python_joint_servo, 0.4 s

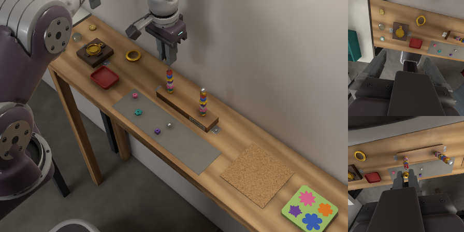R joints -14 59 7 77 0 37 14, 536 -70 168, 0 0 -100, 0 -100 0, 16. L joints 0 34 16 92 0 38 0, 490 188 258, 0 0 -100, 0 -100 0, 94. Torso joints 909. Base. Camera -2 -655 976, 41 44 -80, 69 -72 -5
right.servo_j([-0.245, 1.034, 0.118, 1.336, -0.002, 0.651, 0.246])
right.gripper.move(0.016)
left.servo_j([-0.003, 0.602, 0.285, 1.599, -0.002, 0.655, 0.005])
left.gripper.move(0.094)
torso.move(0.909)
base.move(0.000, 0.000, 0.000)

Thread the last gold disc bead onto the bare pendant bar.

right.servo_j([-0.245, 1.062, 0.126, 1.321, -0.002, 0.629, 0.246])
right.gripper.move(0.000)
left.servo_j([-0.003, 0.603, 0.285, 1.598, -0.002, 0.656, 0.005])
